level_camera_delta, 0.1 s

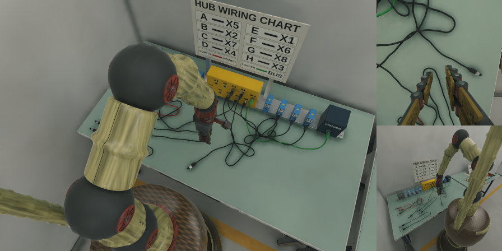R -7 957 432, 1 100 0, -41 0 -91, 28. Base. Camera 1923, -8 89 45, 100 9 0

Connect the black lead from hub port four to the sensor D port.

R464517458499453501500 B500500500
